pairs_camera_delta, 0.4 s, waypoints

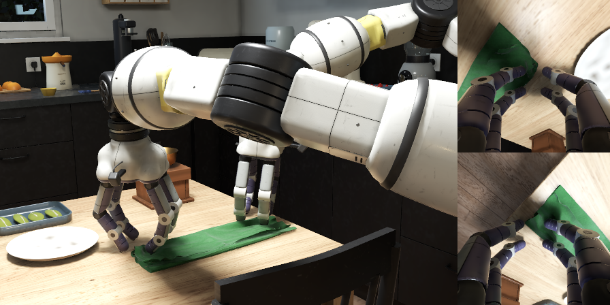R 66 147 1453, -8 97 23, -20 21 -96, 47, tips 29 -35 234, 29 38 235, -29 35 235, -29 -35 234. L -196 189 1287, 5 95 32, -98 -2 22, 39, tips 29 32 234, 29 -32 235, -29 -32 235, -29 31 234. Camera 1232, -2 -98 -21

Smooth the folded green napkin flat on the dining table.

R: position x=+0 y=+1 z=+2 rotation rx=+0.3 ry=+0.0 rz=+0.0 grip=-3 thumb thumb_x=+0 thumb_y=+0 thumb_z=+0 index index_x=+0 index_y=-4 index_z=+0 middle middle_x=+0 middle_y=+0 middle_z=+0 ring ring_x=+0 ring_y=-1 ring_z=+0 | L: position x=-1 y=+1 z=+1 rotation rx=+0.1 ry=+0.0 rz=+0.3 grip=-1 thumb thumb_x=+0 thumb_y=+1 thumb_z=+0 index index_x=+0 index_y=+0 index_z=+0 middle middle_x=+0 middle_y=+0 middle_z=+0 ring ring_x=+0 ring_y=+1 ring_z=+0
